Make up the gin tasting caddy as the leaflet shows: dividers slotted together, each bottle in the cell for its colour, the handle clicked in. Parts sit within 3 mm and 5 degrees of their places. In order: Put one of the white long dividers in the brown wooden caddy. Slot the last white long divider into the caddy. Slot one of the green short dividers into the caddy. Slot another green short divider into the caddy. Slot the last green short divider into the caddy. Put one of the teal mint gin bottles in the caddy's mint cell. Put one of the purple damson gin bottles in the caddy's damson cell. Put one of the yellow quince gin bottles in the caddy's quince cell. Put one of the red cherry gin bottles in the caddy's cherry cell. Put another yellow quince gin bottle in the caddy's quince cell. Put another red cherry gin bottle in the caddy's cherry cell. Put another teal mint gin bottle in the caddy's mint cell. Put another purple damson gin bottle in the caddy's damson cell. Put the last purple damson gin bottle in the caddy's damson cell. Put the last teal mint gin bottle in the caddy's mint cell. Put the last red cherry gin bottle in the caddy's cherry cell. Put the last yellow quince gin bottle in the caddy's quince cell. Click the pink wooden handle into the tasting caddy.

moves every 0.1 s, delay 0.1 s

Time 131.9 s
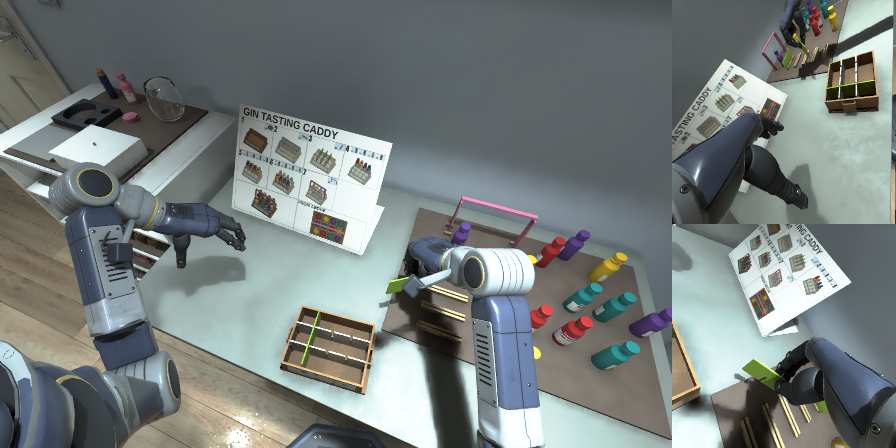C551 R539641326498600502468498595000t515540624i524553625m507553625r490543556l478542551e554631237 L437629334500600500408500461096t515512623i521394624m504394625r487393622l472396602e429624271

R471500481501482501500
R471500481500482501500
R472500482500481501500
R472499482501481501500
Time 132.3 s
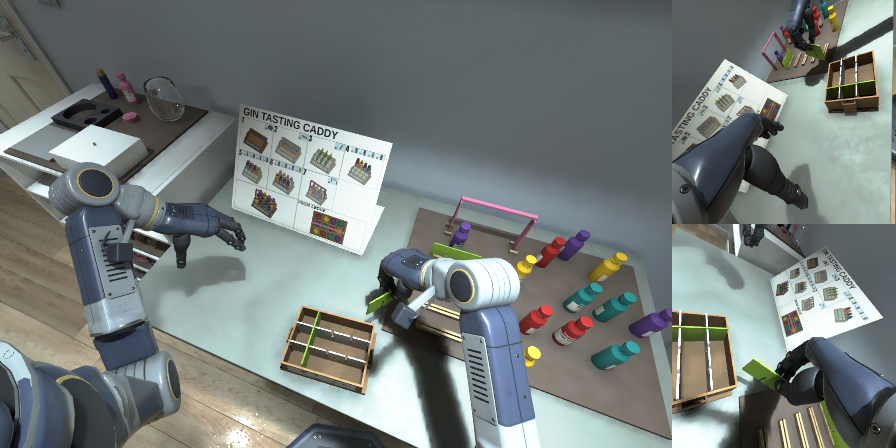C551 R526641319497600502444497583000t515540624i524553625m507553625r490543556l478542551e554632233 L437629334500600500408500461096t515512623i521394624m504394625r487393622l472396602e429624271

R472500481501482501500
R471500481500482500500
R471500482500482500500
R471500482501481501500
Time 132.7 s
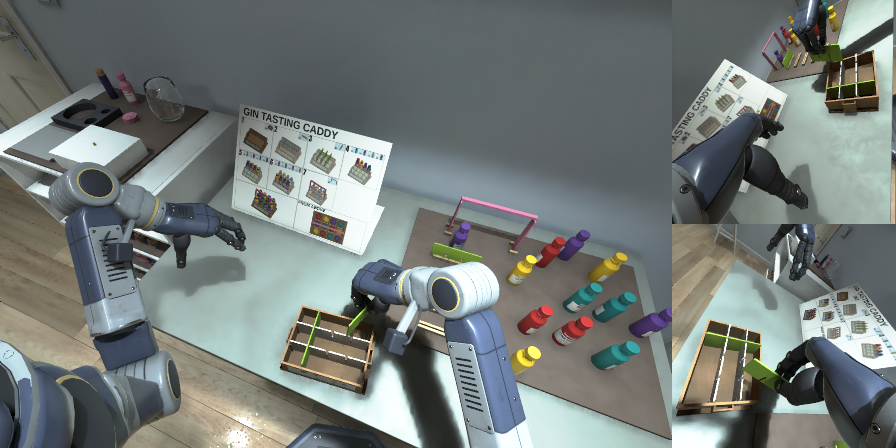C551 R513641311496600502423496564000t515540624i524553625m507553625r490543556l478542551e554632233 L437629334500600500408500461096t515512623i521394624m504394625r487393622l472396602e429624271

R472500482501481501500
R472500482500482501500
R474501483500483501500
R483504488500489500500
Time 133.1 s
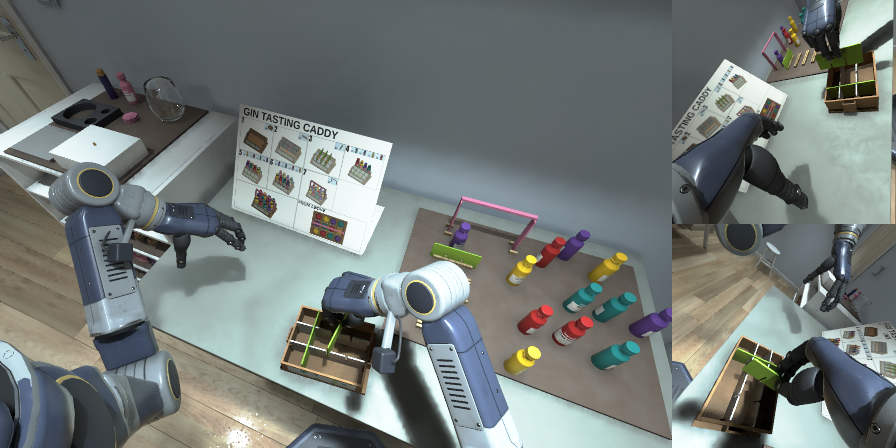C551 R500641303495600502408495540000t515540624i524553625m507553625r490543556l478542551e554632235 L437629334500600500408500461096t515512623i521394624m504394625r487393622l472396602e429624271

R493507495500495500500
R498507498
R501506499
hold
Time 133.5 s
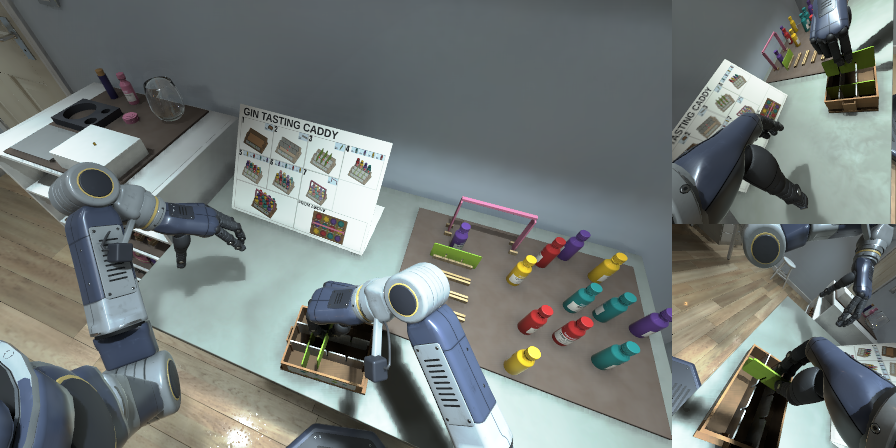C551 R496644300495600501404495529000t515540624i524553625m507553625r490543556l478542551e554631236 L437629334500600500408500461096t515512623i521394624m504394625r487393622l472396602e429624271

hold
hold
R500500499500500499500
R501501499500499498500
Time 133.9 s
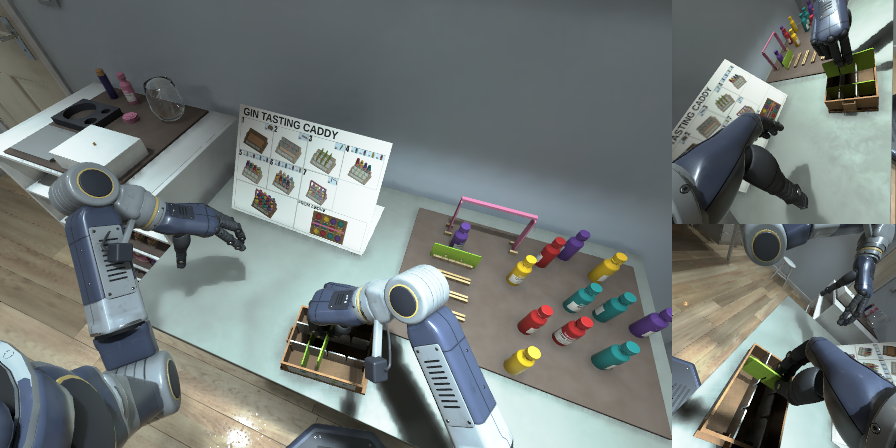C551 R496645300495600501405495529000t515540624i524553625m507553625r490543556l478542551e554632235 L437629334500600500408500461096t515512623i521394624m504394625r487393622l472396602e429624271

R501502499499497497500
R502503500498497497500
R501504500
R501504499t502511496i499496499
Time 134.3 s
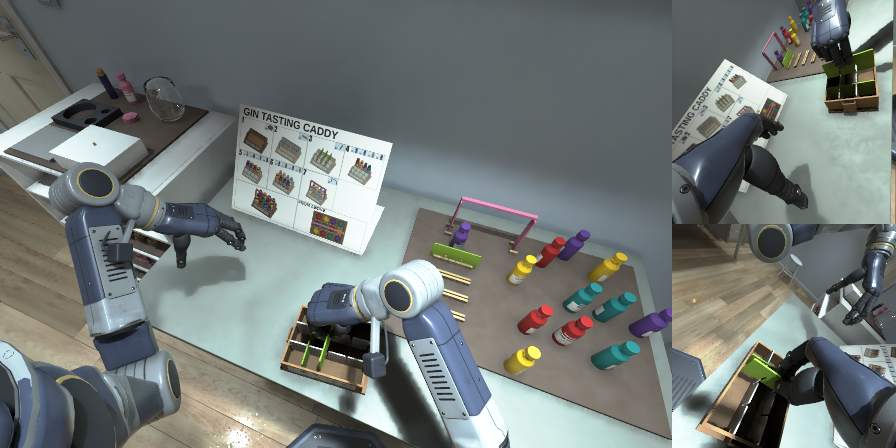C551 R496646301499600499403499526000t515540624i524553625m507553625r490543556l478542551e554631238 L437629334500600500408500461096t515512623i521394624m504394625r487393622l472396602e429624271

R501504498
R501504499
R501504499
R501504500
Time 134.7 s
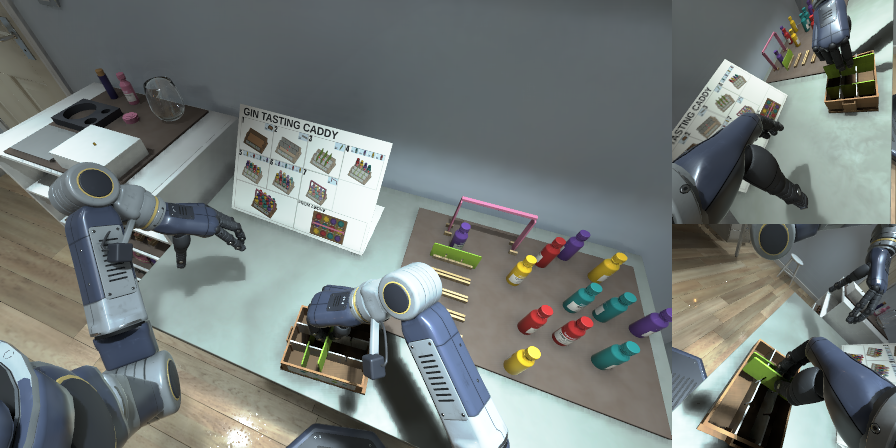C551 R496648301499600499403499526000t516540624i524554625m507553625r490543556l478542551e554631237 L437629334500600500408500461096t515512623i521394624m504394625r487393622l472396602e429624271

R501503500
R501501500
hold
hold
hold
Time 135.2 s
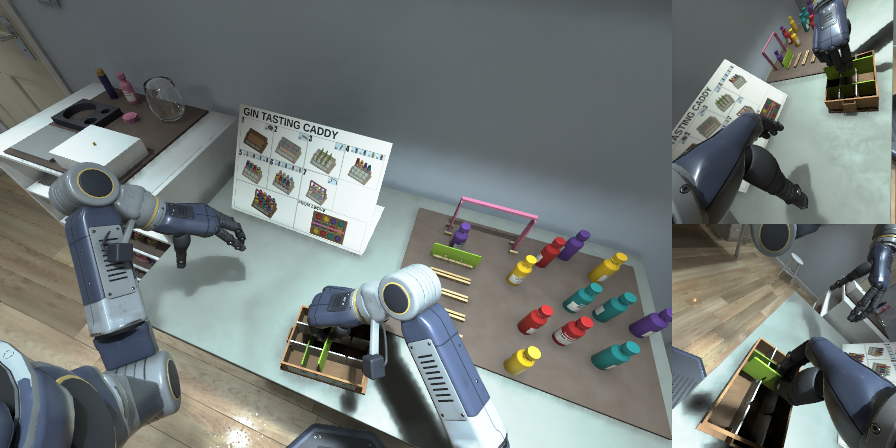C551 R496649301499600499404499526000t516540624i524554625m507553625r490543556l478542551e554631236 L437629334500600500408500461096t515512623i521394624m504394625r487393622l472396602e429624271

R501499499500499501500
R501500499501498502500
R501502499501498502500
R501503499502497503500
R501503500502498503500
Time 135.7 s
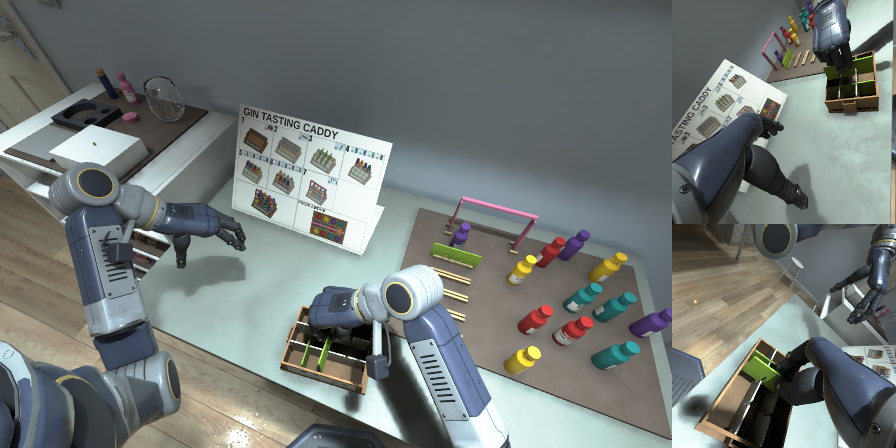C551 R496649301497600500403497524000t516540624i524554625m507553625r490543556l478542551e554631236 L437629334500600500408500461096t515512623i521394624m504394625r487393622l472396602e429624271

R502504500501499502500t500510497i498494498
R502506500501499501500
R502506500501500501500
R502506501500500501500
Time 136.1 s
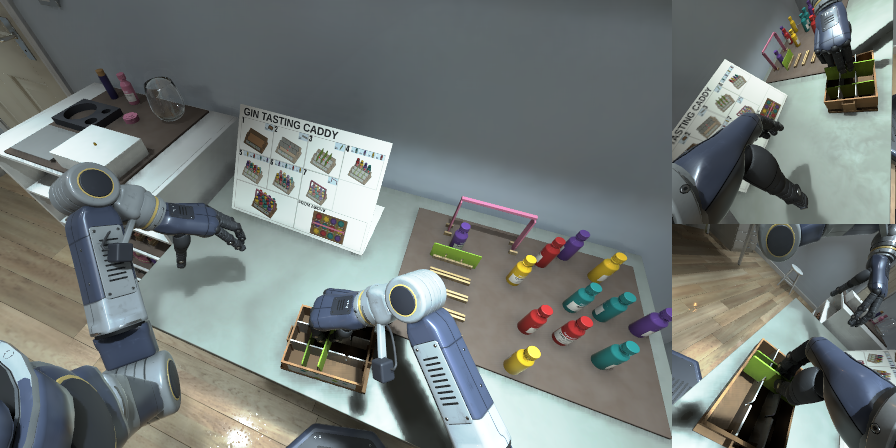C551 R496651301494600502402493521000t516541624i524554626m507552625r490543556l478542551e555632234 L437629334500600500408500461096t515512623i521394624m504394625r487393622l472396602e429624271

R503508501
R502509500
R501508499t498509496m499495498
R501506499
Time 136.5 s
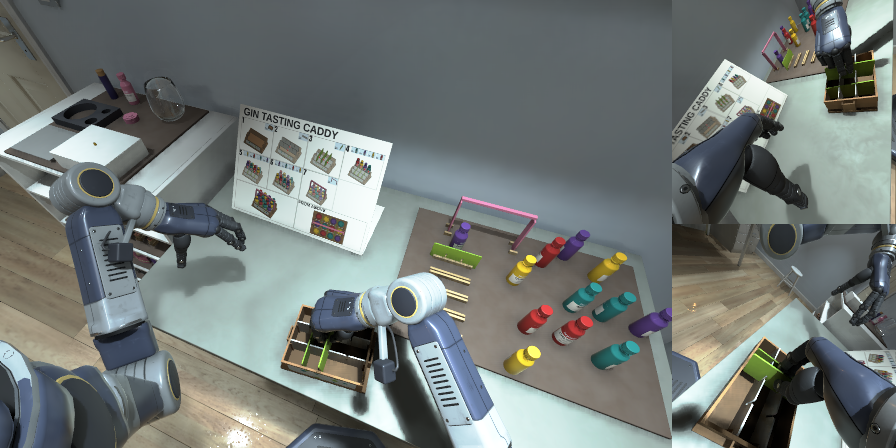C551 R496653301492600502403492521000t517540624i523554626m507552625r490543556l478542551e555632233 L437629335500600500408500461096t515512623i521394624m504394625r487393622l472396602e429624271

hold
hold
hold
hold
R502501500
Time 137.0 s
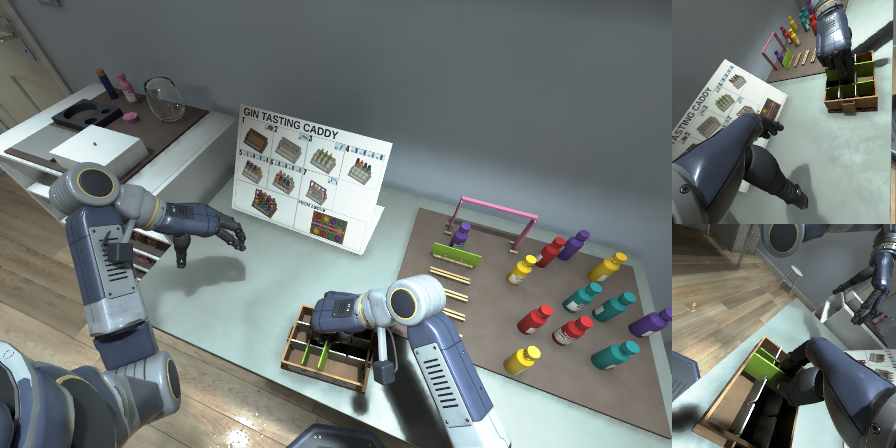C551 R496654301492600502403492521000t516540623i523554626m506552625r490543556l478542551e555632232 L437629334500600500408500461096t515512623i521394624m504394625r487393622l472396602e429624271

R501498499t497509497
R501497499
R500495499
R500494499
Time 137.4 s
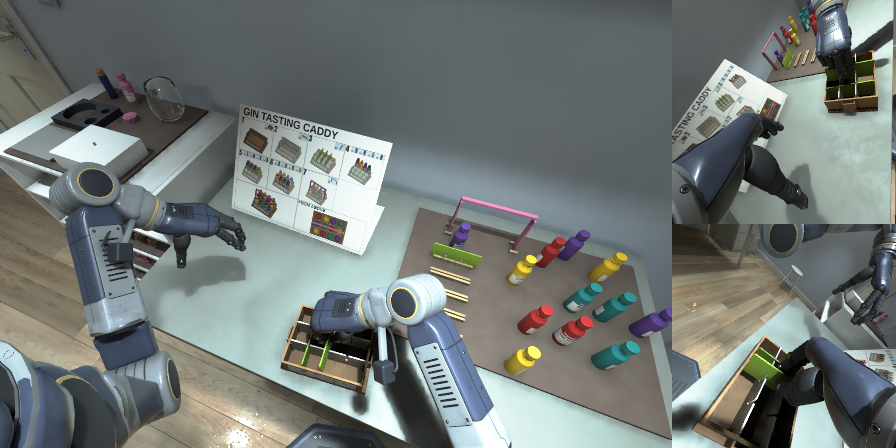C551 R496653301493600502403493521000t515540624i523554626m506552625r490543556l478542551e555632232 L437629334500600500408500461096t515512623i521394624m504394625r487393622l472396602e429624271

R500495499
hold
hold
R501499499
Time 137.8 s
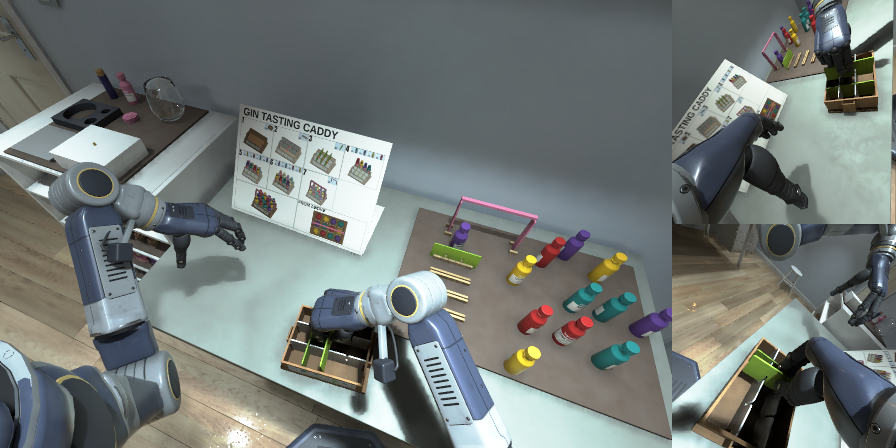C551 R496652301493600502403493521000t515540624i523553625m506553625r490543556l478542551e555632233 L437629334500600500408500461096t515512623i521394624m504394625r487393622l472396602e429624271

hold
hold
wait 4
R501499499500500503500
R501498498500501505500
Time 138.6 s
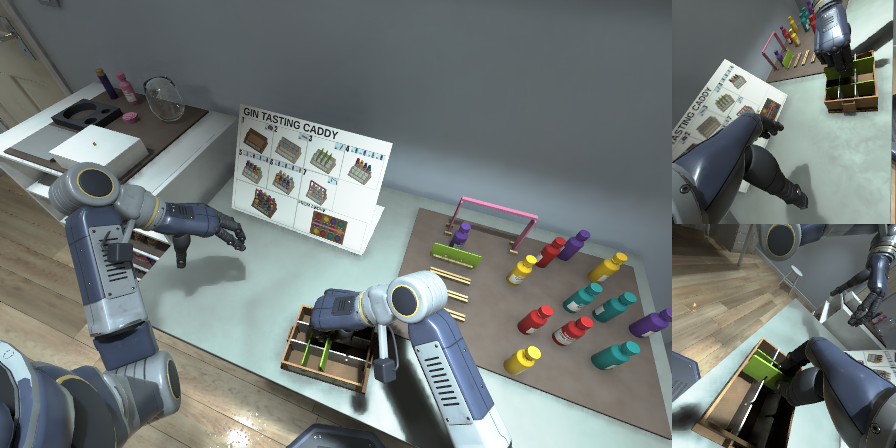C551 R496651301493600502403493521000t515540624i523553625m506553625r490543556l478542551e555632233 L437629334500600500408500461096t515512623i521394624m504394625r487393622l472396602e429624271

hold
hold
hold
R501501500499500501500t497509497
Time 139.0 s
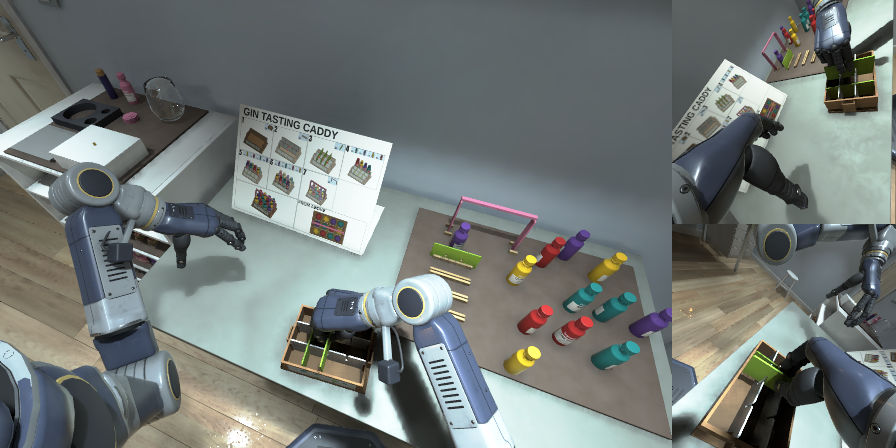C551 R496651301488599502403488522000t515540624i523553625m506553625r490543556l478542551e555632232 L437629334500600500408500461096t515512623i521394624m504394625r487393622l472396602e429624271

R501502500
R501503500498500501500
R501504500497500501500
R501504500497499501500
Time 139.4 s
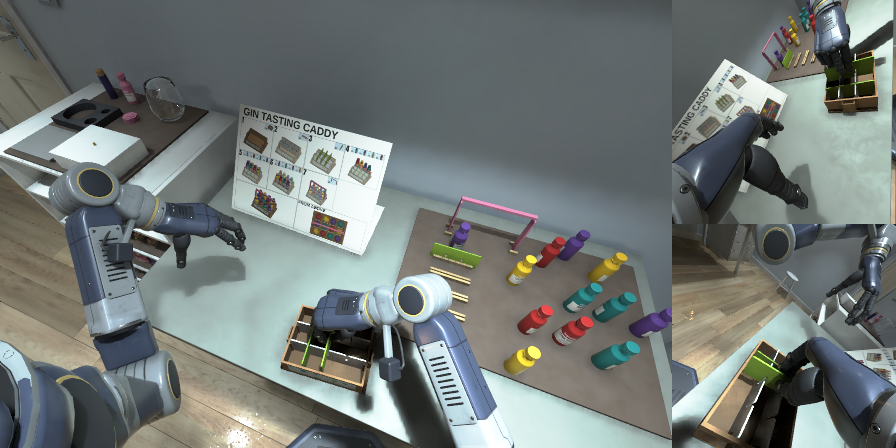C551 R496652301487599499403488522000t515540624i523553625m506553625r490543556l478542551e555632232 L437629334500600500408500461096t515512623i521394624m504394625r487393622l472396602e429624271

R501504500498499501500
R501502500499500501500
R501501499
R501501499499500500500
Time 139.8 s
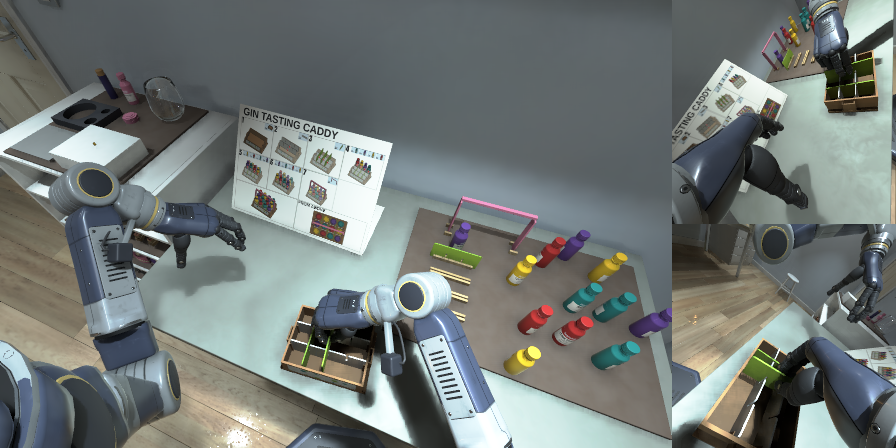C551 R497654301486599496403487522000t515540624i523553625m506553625r490543556l478542551e554632233 L437629334500600500408500461096t515512623i521394624m504394625r487393622l472396602e429624271

R501500499
hold
hold
R501501499
R500503499
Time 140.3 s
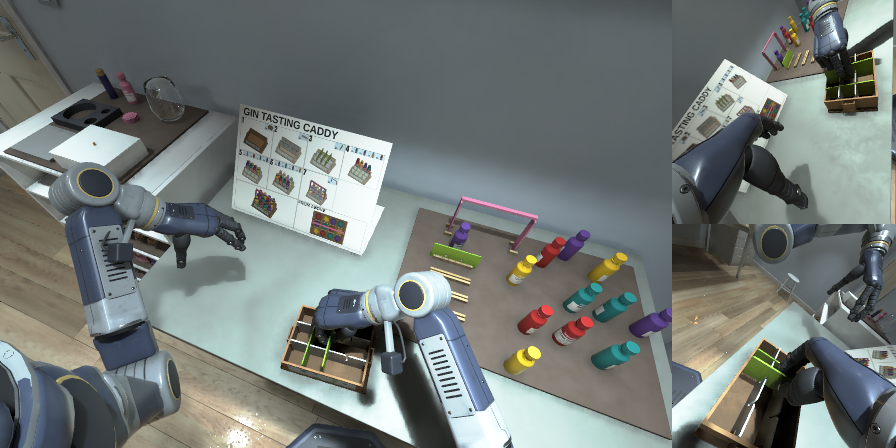C551 R497654301486599495403487522000t515540624i523553625m506553625r490543556l478542551e554632233 L437629334500600500408500461096t515512623i521394624m504394625r487393622l472396602e429624271

R500505499
R500506499
R501505499
R501504499
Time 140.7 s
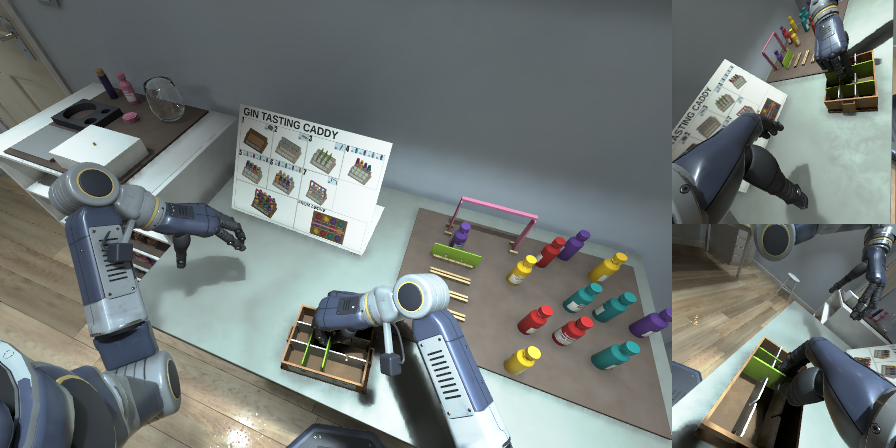C551 R496656301486599495403487522000t515540624i523553625m506553625r490543556l478542551e554632233 L437629334500600500408500461096t515512623i521394624m504394625r487393622l472396602e429624271

hold
hold
hold
R501501499
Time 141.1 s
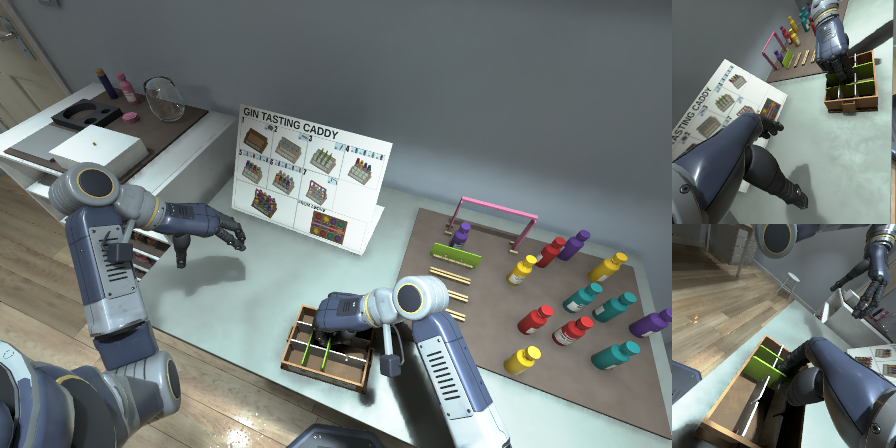C551 R497657301486599495403487522000t515540624i523553625m506553625r490543556l478542551e554632232 L437629334500600500408500461096t515512623i521394624m504394625r487393622l472396602e429624271

R501502499
R500505499
R500506499
R501506499
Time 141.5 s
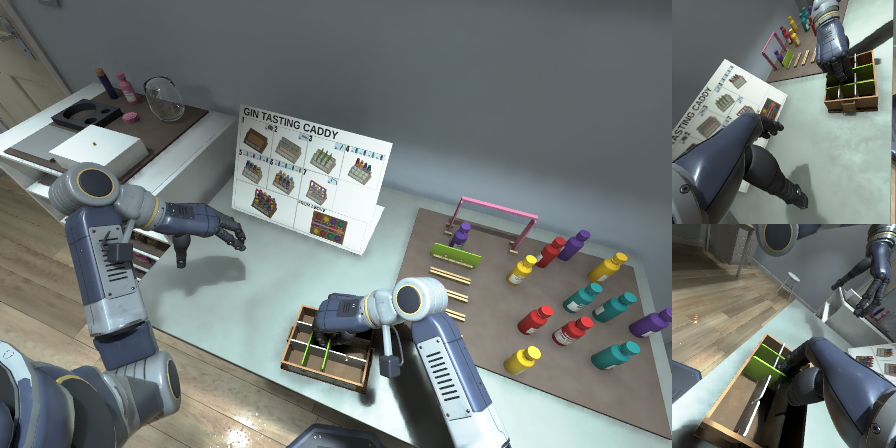C551 R497659301486599495403487522000t515540624i523553625m506553625r490543556l478542551e554632232 L437629334500600500408500461096t515512623i521394624m504394625r487393622l472396602e429624271

R501505499
R501504499
R500502499
hold
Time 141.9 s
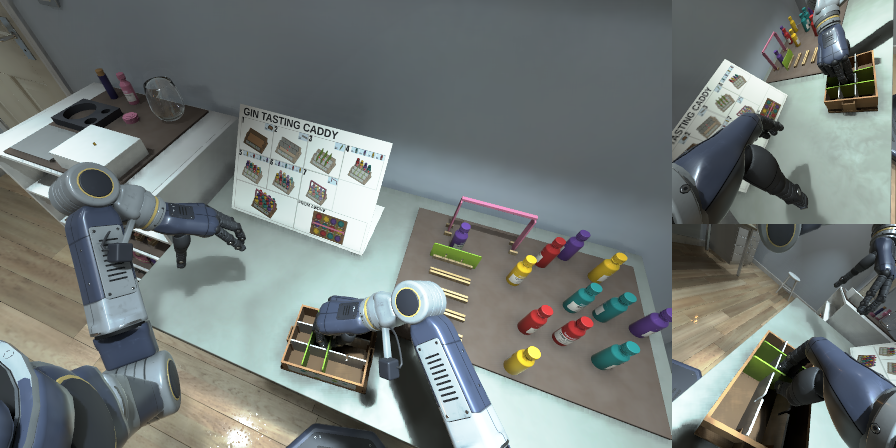C551 R497661301486599495403487522000t514540624i523553625m506553625r490543556l478542551e555632231 L437629334500600500408500461096t515512623i521394624m504394625r487393622l472396602e429624271

hold
Rt498507497i500496498m500496498
Rt499502499i500499499m500499499
Rt500499500i500501500m500501500
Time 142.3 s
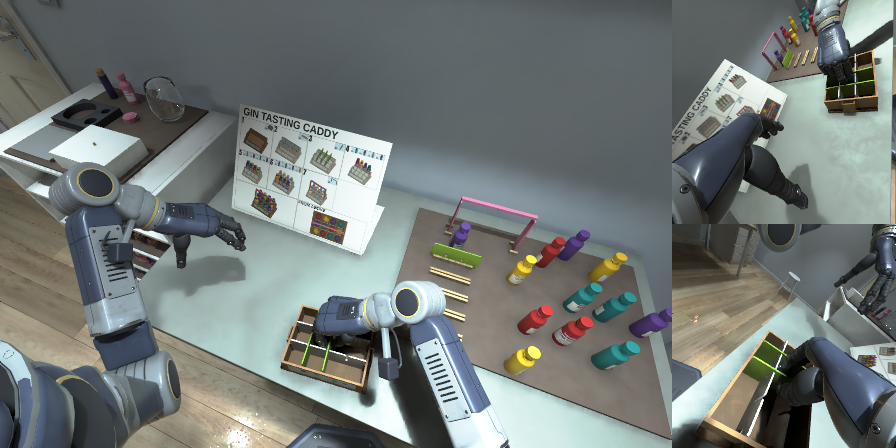C551 R496661301486599495403487522000t514539624i523553625m506553625r490543556l478542551e554632231 L437629334500600500408500461096t515512623i521394624m504394625r487393622l472396602e429624271

Rt500498500i500502500m500502500
R501500499t500497500i500503500m500503500
Rt500496500i499505500m500504500
Rt500494500i500507500m500507500r500498504l500498504
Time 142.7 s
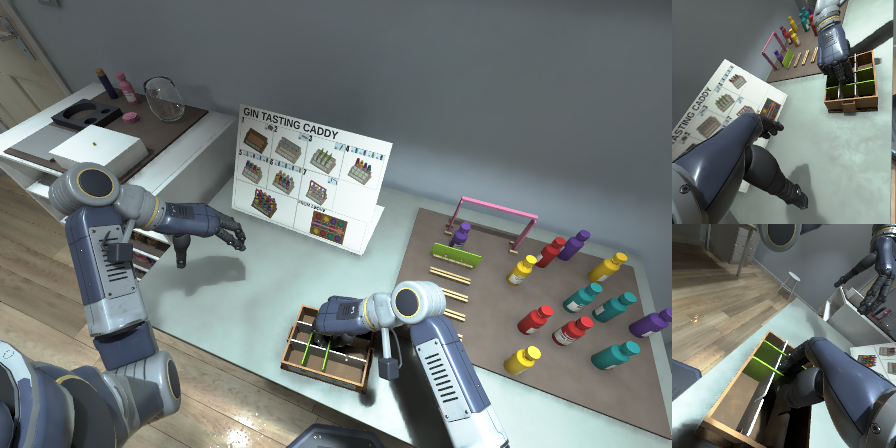C551 R497661301486599495403487522004t515537624i523556625m506555625r490543556l478542551e554632231 L437629334500600500408500461096t515512623i521394624m504394625r487393622l472396602e429624271

Rt500496500i500505500l500499503
Rr500498507l501498506
hold
Rr500500502l500500503
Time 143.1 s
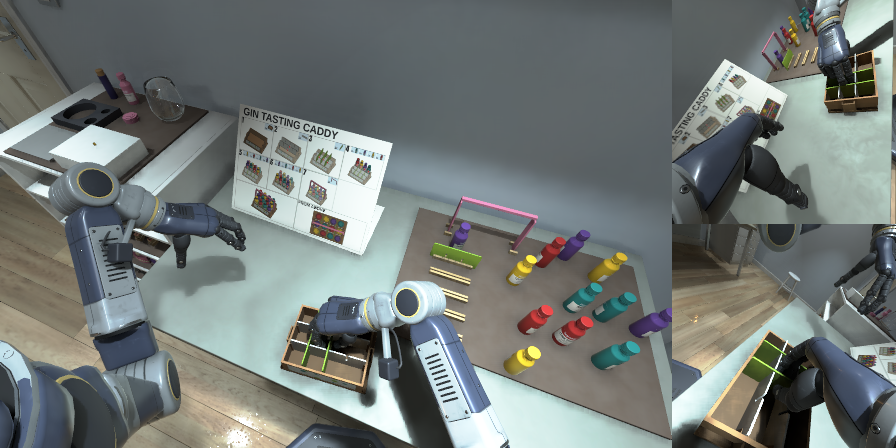C551 R497661301486599495403487522014t514532624i523561625m506561625r490541561l478540555e554632231 L437629334500600500408500461096t515512623i521394624m504394625r487393622l472396602e429624271

Rr500500502l500500502
Rr500500502l500500502
Rl501499502
Rr500500502
R500499499
R500495499r500499501
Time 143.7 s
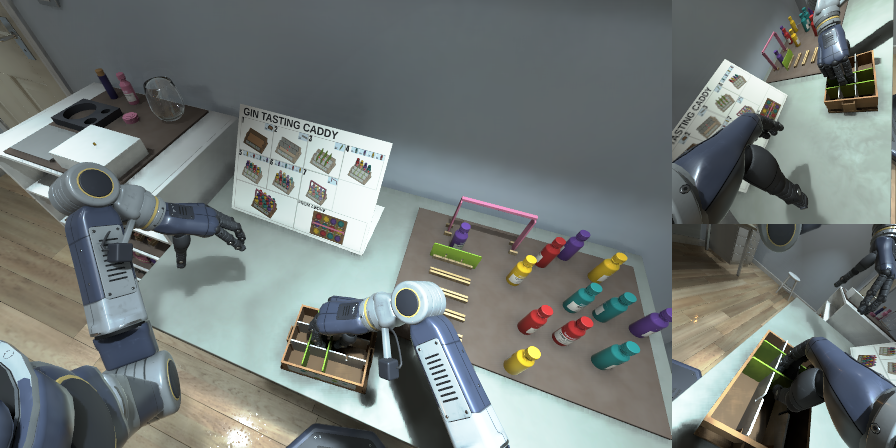C551 R497661301486599495403487522014t515532624i523561625m506561625r490541565l479539559e554632231 L437629334500600500408500461096t515512623i521394624m504394625r487393622l472396602e429624271

R501490499
R501484499
R501479499
R502474499
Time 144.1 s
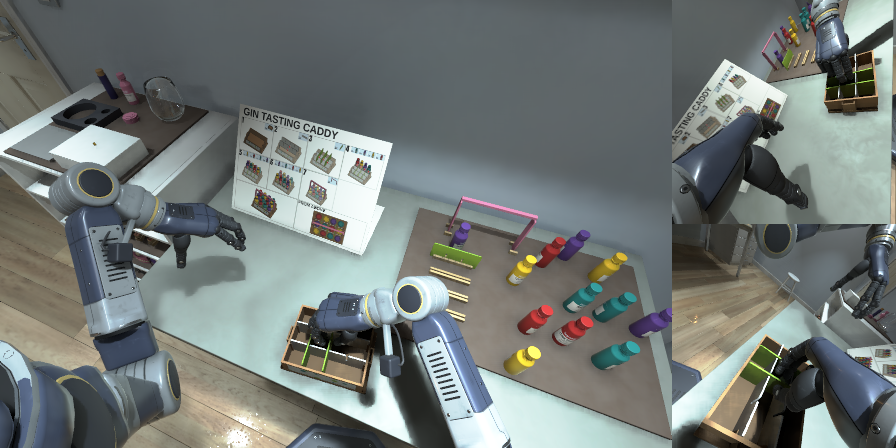C551 R497656301486599495403487522014t515532624i523561625m506562625r490540566l479539559e554632232 L437629334500600500408500461096t515512623i521394624m504394625r487393622l472396602e429624271

R504473500500501500500
R513479506500507500500
R522488512499512499500i500501500
R528495515499516499500
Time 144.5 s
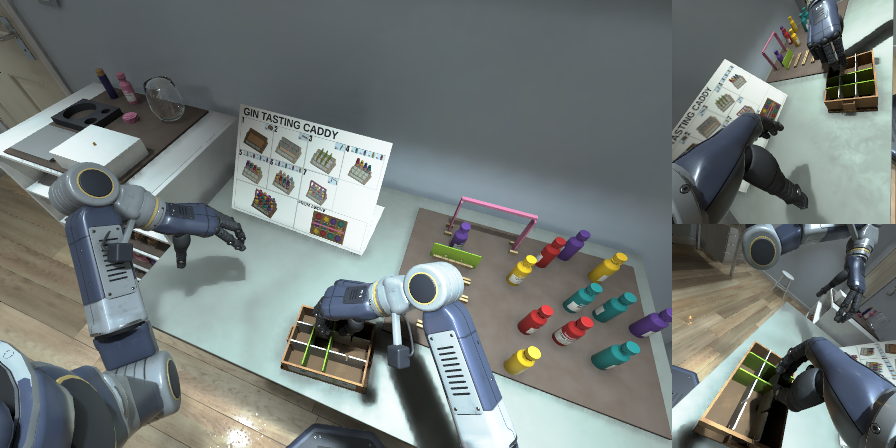C551 R500646303486599496405488529015t515532624i523561625m506562625r490540566l479539559e554632235 L437629334500600500408500461096t515512623i521394624m504394625r487393622l472396602e429624271

R531498517499518499500t500499500m500501500
R533501517499518498500
R533501518499518498500
R533501519499519498500
